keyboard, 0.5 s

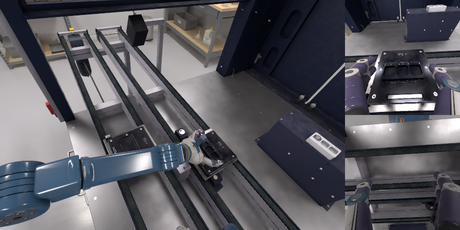R 100 490 -4, 0 100 0, -52 0 86, 126, tips 0 -75 146, 12 74 147, -12 74 147. L 203 554 340, 75 48 46, 48 9 -87, 116, tips 0 67 146, 12 -66 146, -12 -66 146. Camera 759, 8 74 66, 99 -11 0

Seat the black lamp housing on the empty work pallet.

L> d4 f11 w3
